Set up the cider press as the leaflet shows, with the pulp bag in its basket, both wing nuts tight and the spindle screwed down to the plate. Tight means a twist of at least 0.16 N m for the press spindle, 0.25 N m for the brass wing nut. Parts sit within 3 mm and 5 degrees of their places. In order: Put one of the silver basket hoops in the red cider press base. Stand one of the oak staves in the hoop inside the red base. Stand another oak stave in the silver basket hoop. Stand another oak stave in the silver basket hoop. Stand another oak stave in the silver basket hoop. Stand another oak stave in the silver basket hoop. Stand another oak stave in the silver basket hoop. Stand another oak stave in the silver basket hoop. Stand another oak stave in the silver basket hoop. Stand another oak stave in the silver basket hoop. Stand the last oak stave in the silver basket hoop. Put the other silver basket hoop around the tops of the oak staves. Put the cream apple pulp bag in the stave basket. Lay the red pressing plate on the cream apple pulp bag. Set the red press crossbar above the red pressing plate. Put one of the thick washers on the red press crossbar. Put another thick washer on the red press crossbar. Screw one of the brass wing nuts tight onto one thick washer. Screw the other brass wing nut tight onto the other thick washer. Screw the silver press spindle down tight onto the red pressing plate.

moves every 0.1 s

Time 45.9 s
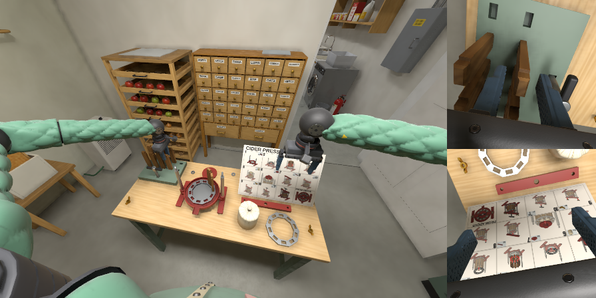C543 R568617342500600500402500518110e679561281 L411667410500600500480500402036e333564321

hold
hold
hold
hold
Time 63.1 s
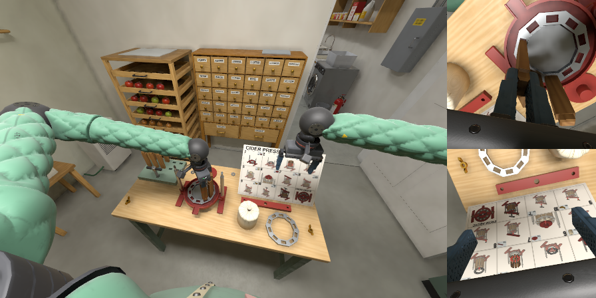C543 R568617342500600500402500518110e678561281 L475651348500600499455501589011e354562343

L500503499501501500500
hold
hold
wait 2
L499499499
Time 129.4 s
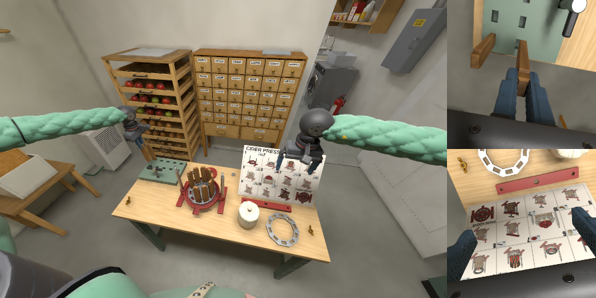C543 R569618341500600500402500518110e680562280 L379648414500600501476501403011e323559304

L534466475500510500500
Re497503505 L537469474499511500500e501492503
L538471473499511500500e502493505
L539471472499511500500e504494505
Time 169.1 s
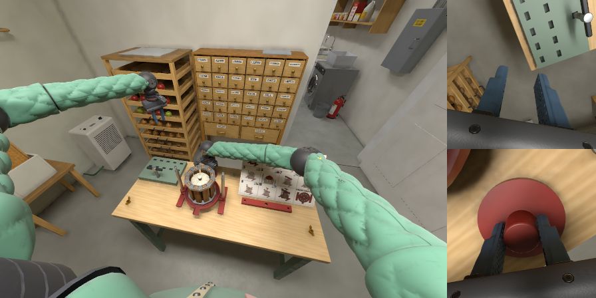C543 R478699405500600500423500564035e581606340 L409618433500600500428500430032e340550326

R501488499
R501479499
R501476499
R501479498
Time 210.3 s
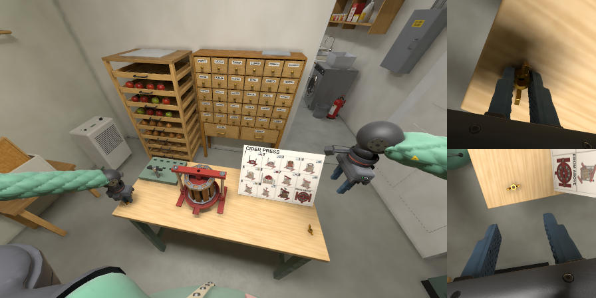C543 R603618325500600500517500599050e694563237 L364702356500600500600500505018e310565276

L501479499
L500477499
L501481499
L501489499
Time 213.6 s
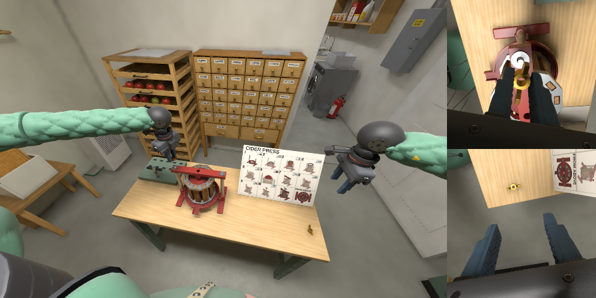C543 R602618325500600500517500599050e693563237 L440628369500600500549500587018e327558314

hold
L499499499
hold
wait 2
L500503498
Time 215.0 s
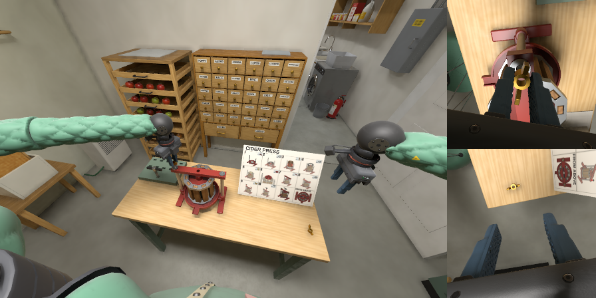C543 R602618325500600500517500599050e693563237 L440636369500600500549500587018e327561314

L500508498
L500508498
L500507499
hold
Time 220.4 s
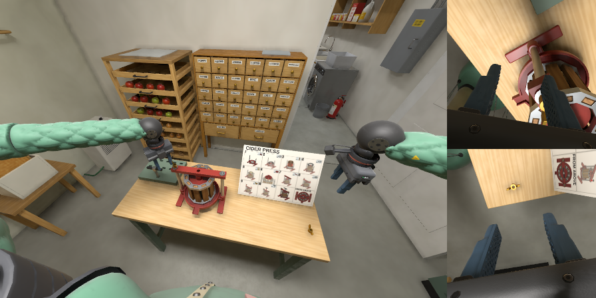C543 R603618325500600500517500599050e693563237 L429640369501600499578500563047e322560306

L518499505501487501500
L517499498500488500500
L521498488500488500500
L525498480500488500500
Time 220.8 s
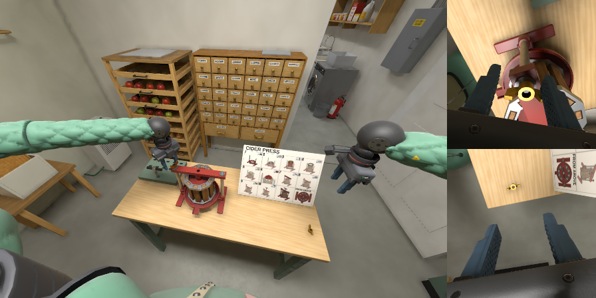C543 R602618325500600500517500599050e693563237 L437640368500600500565500576047e326561312

L521498478500487500500
L510499482500487500500e503500506
L501499481500488499500e499498498
L494499480500488499500
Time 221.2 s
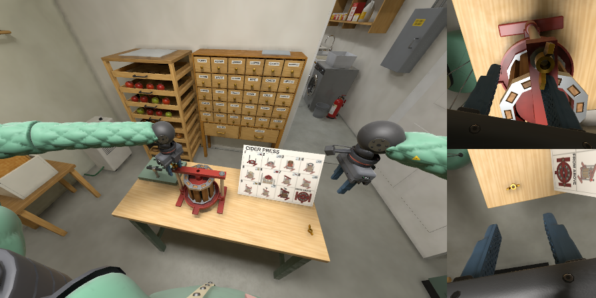C543 R602618325500600500517500599050e693563237 L442640360500600500549500587048e327562313

L491499483500488500500
L489499490500487500500
L482499499500487500500
L475500506500488500500
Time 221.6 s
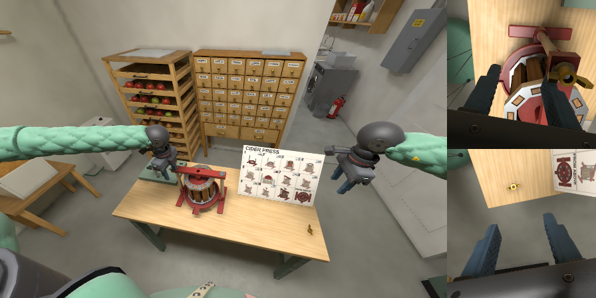C543 R602618325500600500517500599050e693563237 L437640357500600500532500595048e323562307

L479500509500488500500
L490499509500487500500
L499499515500487500500
L504499519500487500500
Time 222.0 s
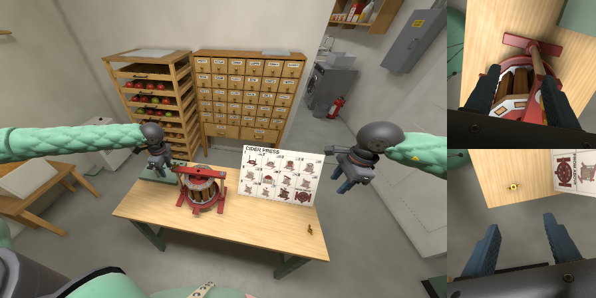C543 R603618325500600500517500599050e693563238 L433641362501600500514500599047e322562305

L508499516500487500500
L513499511500487500500
L523498506501488501500e517501528
L531498502501488501500e521501533
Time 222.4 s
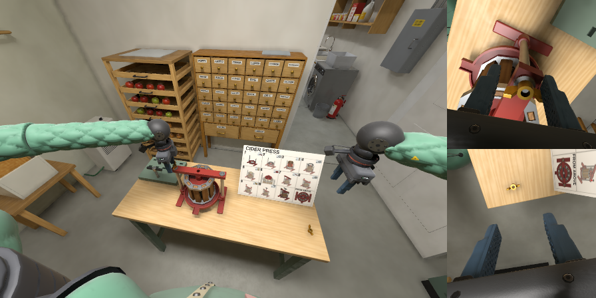C543 R603618325500600500517500599050e693563237 L438641367500600500495500600047e326563312

L529498498500487500500e519503528
L520499493500487499500e514502518
L512499486500488500500e506503509
L508499480500488500500e503502505
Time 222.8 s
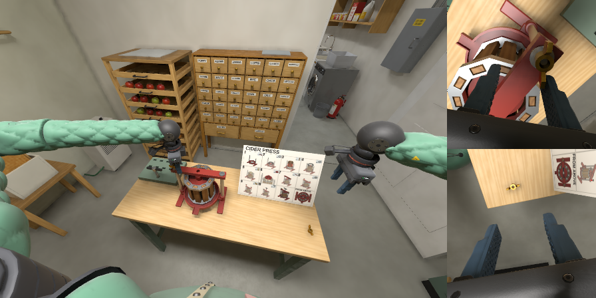C543 R602618325500600500517500599050e693563236 L447641364500600500476500597048e331563319

L504499481500488500500
L498499486500487499500
L487499487500487499500
L477499487500487500500
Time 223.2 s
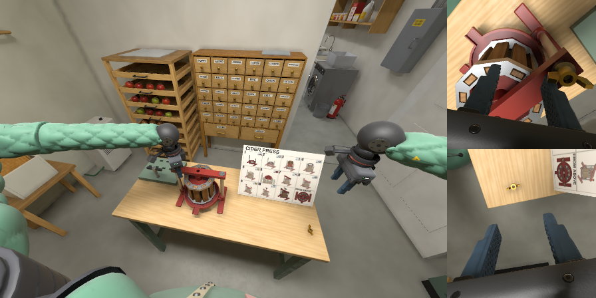C543 R602618325500600500517500599050e693563237 L447641359500600500460500592048e329564316

L479499492500488500500
L485499499500488500500
L488499510500487500500
L489500517500487500500
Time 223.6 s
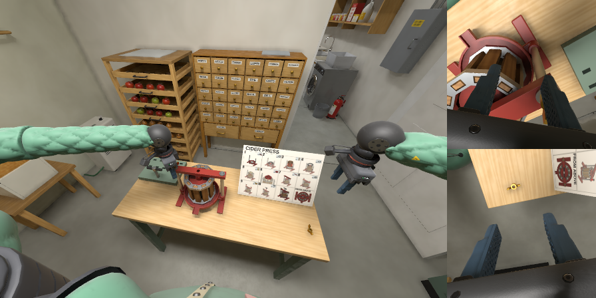C543 R602618325500600500517500599050e693563237 L440641359500600500442500581047e325563310

L494500518500487500500
L501499516500487500500
L512499520500487500500
L520499523500488500500e522501532
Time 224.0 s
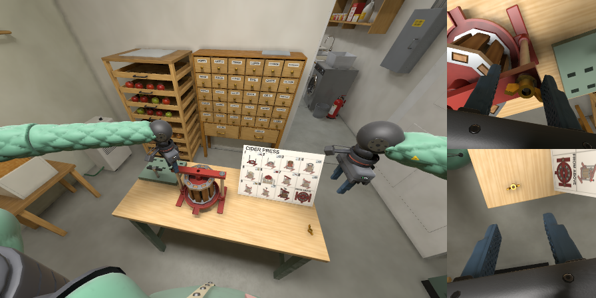C543 R602618325500600500517500599050e693563237 L440641366500600500427500569047e327564314

L521499518500488500500
L514498508501488501500
L494498496501492500500
L478498489
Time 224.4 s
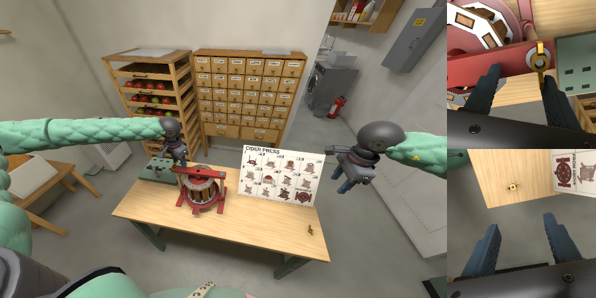C543 R602618325500600500517500599050e693563236 L444641370500600500417500556048e330564318

L479498490
hold
hold
hold
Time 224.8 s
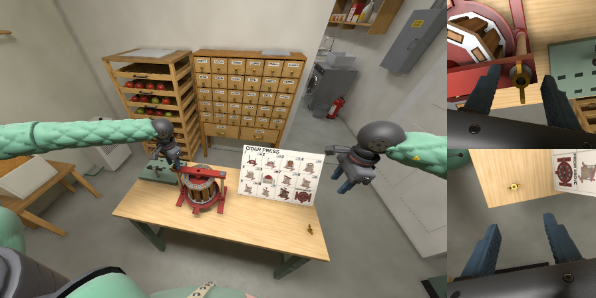C543 R603618325500600500517500599050e694563238 L440640369501600501417500556048e328564315

hold
hold
L499498497500500500460
L499498497500500500460
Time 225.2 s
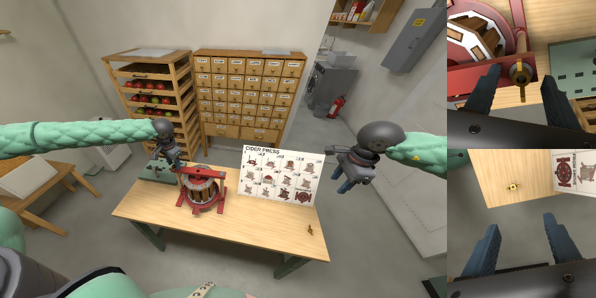C543 R602618325500600500517500599050e693563237 L440641369500600500417500556048e327564314

L499499498500500500460
hold
L500499500
hold
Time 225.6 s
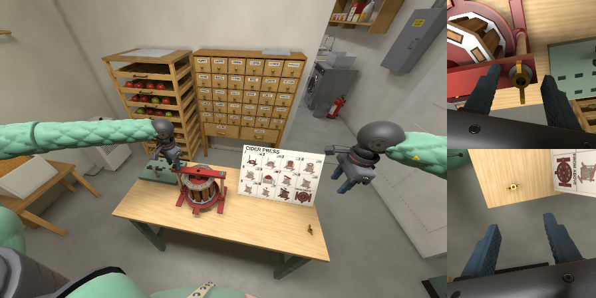C543 R602618325500600500517500599050e693563237 L440641369500600500417500556048e328564314

hold
L500499499500500500465
hold
hold
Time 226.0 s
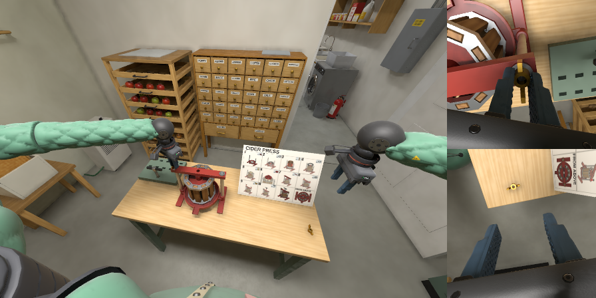C543 R602618325500600500517500599050e693563237 L440641369500600500417500556017e327564314

L499499499500512500500
L499499499500534500500
L499499499501549500500e504497505
L499499499501553500500
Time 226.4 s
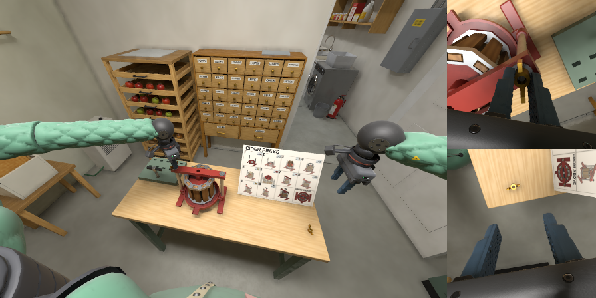C543 R602618325500600500517500599050e693563237 L440641369500600500440500580017e327563314

L499499499501554500500
L499499499501555500500
L499499500501555500500e503496505
L499499500501555500500
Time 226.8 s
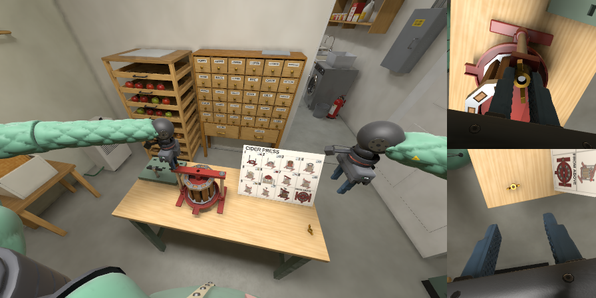C543 R602618325500600500517500599050e693563237 L440641369500600500526500597017e328562315

L499499500501554500500
L499499500501554500500
L499498501501555500500e502497504
L499498501501554500500
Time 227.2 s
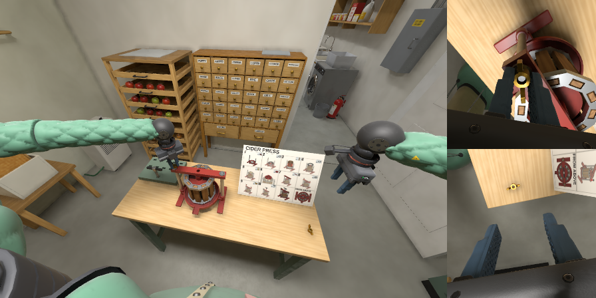C543 R602618325500600500517500599050e693563237 L440641369500600499587500549017e328562315

L499499501501549500500
L500498500501539500500
L500498499500525500500e503497505
L500498499500512500500
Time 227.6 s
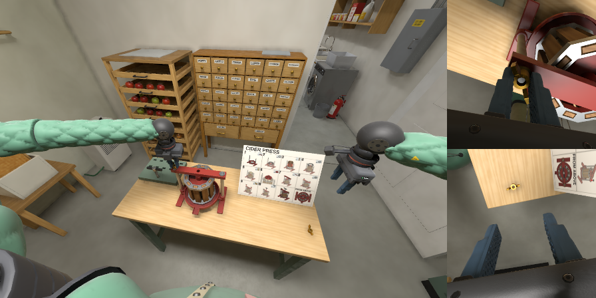C543 R602618325500600500517500599050e693563237 L440641369500600500600500495018e328561315

L500498499500505500500
hold
hold
L500498499500502500527
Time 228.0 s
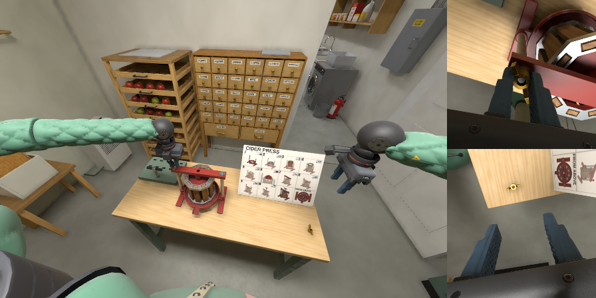C543 R602618325500600500517500599050e693563237 L440641369500600500600500493018e328560315

hold
hold
hold
R500491499500504500500 L499491499
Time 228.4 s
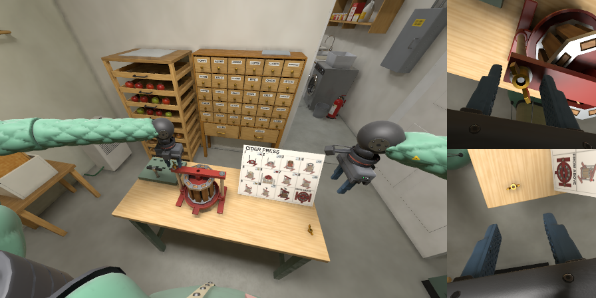C543 R602618325500600500517500599050e693563237 L440641369500600500600500491045e328560315

R500476498500510500500 L499476499
R500469497500515500503 L499461499500496500500
R501475495500518500500 L498454499500488500500
R502486495500519500500 L495451501500483500500
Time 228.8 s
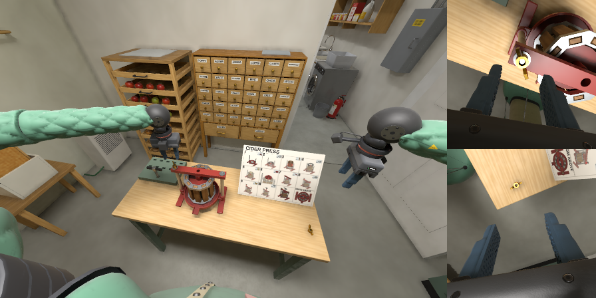C543 R603607324500600500540500592053e693561236 L439624369500600500600500503045e327557313

R502499494500519500494 L492454503500481500500e498487497
R503514492500519500500 L488460505500481500500e498488496
R504528491500520500500 L484465508500481500500e498488495
R504540490500520500500 L480470509499482500500e496492493
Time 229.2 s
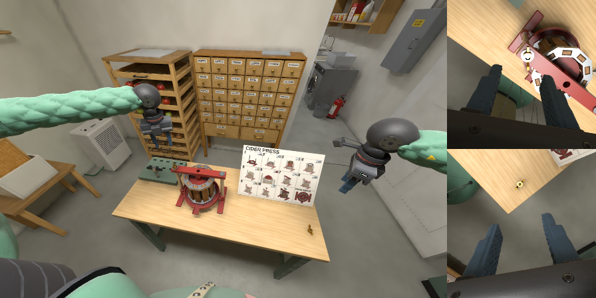C543 R604614322500600500562500579047e694562233 L434610372500600500596500527045e324552309

R504547490500519500500 L476473511500482500500
R503551491500519500500 L471479513500481500500
R502553492500519500500 L467485515500481500500
R502552494500519500496e499512503 L464490518500482500500
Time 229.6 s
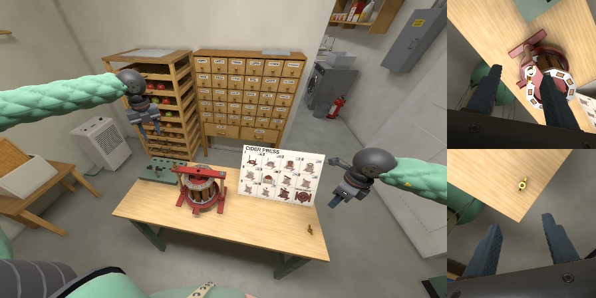C543 R606639318500600500584501555047e694567229 L421600379501600500583499556045e320550302

R502552495501519500500e497512507 L461495520500482501500
R501552496501519500500 L457499521500481501500
R501552497500519500500 L455503522500482500500
R501552497500519500500 L455505522500482500500
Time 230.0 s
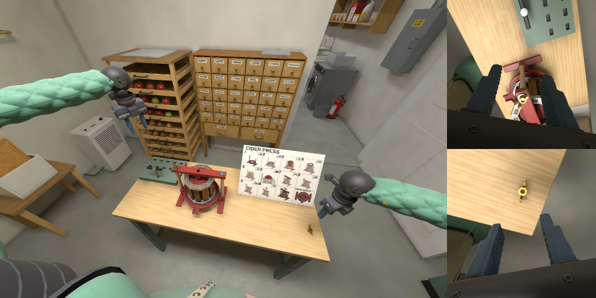C543 R606662317500600499596500528043e693573231 L402600389501600500565500576045e317552296

R500552498501519500500 L456508521500481500500
R501551498501519500503 L459511520501481501500e499500497
R501552498500519500500 L460514519501481501500
R501544498500516500495 L466517516500482500500
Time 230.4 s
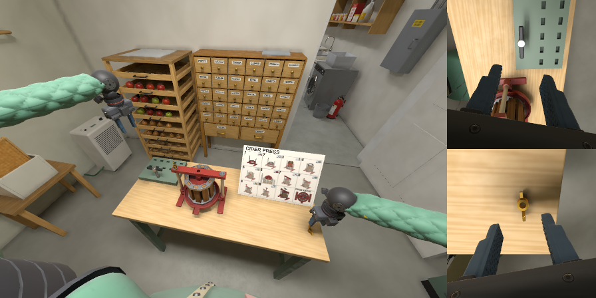C543 R607682317500600499600500503046e692582235 L386606397500600500544500590045e315553291

R500533499501512500500 L473523513500482500500
R500521499501508500500e497508510 L481524509501484501500
R500509499e498504508 L489524504501487501500
L496517501501492500500
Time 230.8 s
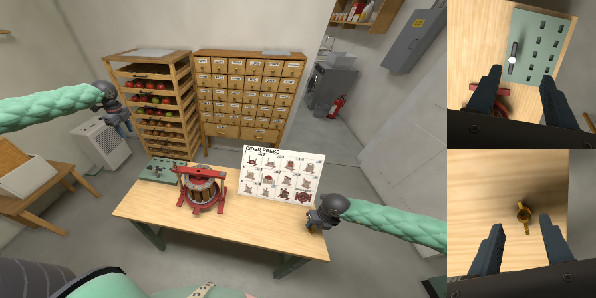C543 R607692316500600500600500491040e691586237 L377617401500600500520500598045e315555290

L499507499500496500500
hold
hold
L502498499
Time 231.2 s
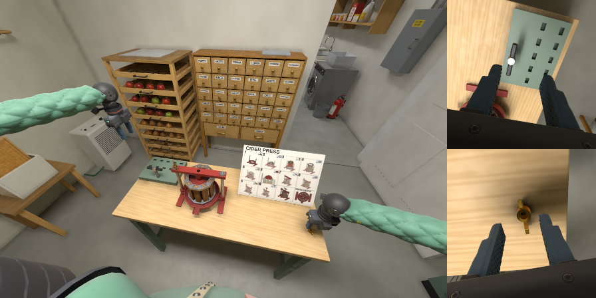C543 R607692316500600500600500491040e691586237 L377618402500600500518500598045e315555291

hold
R501499499
R502499499 L502497499
hold
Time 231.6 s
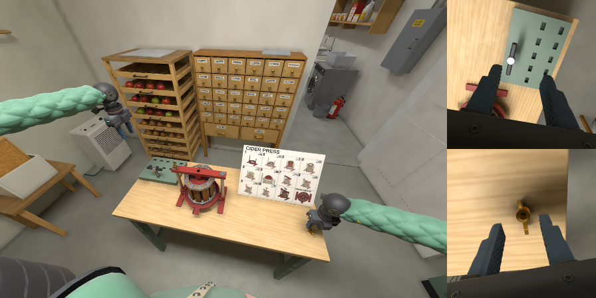C543 R607692316500600500600500491040e691585237 L377618402500600500518500598045e315555291

R502500498 L502497498
hold
hold
R500508499
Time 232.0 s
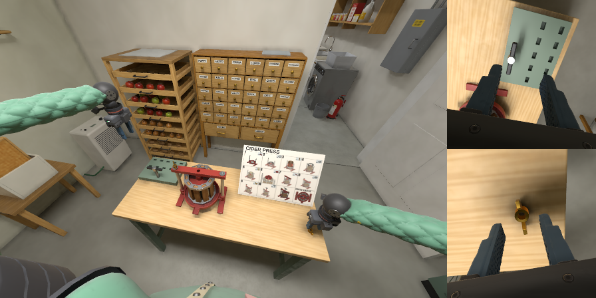C543 R607693316500600500600500491040e691585236 L377618402500600500518500598045e315555291

R500517499
R501518499 L501499499
R502514499
R501512499
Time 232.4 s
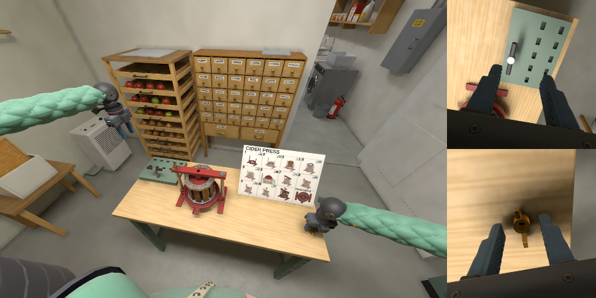C543 R607700316500600500600500491040e690589238 L377618402500600500518500598045e315555291

R500509499
R500505499
hold
hold
R501499499500500500460
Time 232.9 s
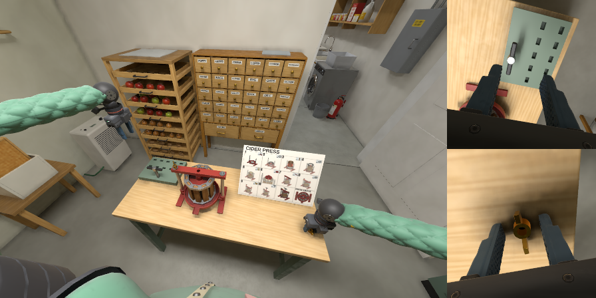C543 R607702316500600500600500491040e689590239 L377618402500600500518500598045e315555291

hold
hold
hold
hold
hold
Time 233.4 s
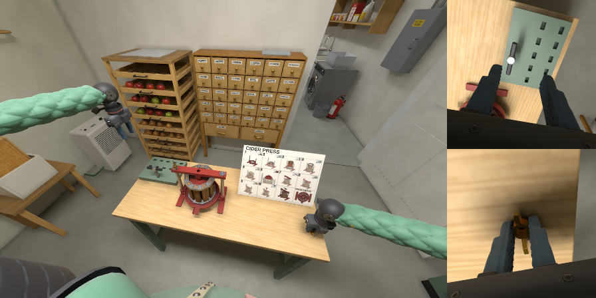C543 R607702316500600500600500491018e689590239 L377618402500600500518500598045e315555291

R500497499
R500489499
R501481499
R501479499
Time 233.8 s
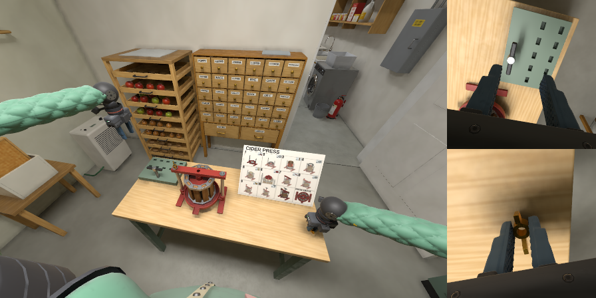C543 R607697316500600500600500491018e690588237 L377618402500600500518500598045e315555291

R501482499
R501489499
hold
hold
hold
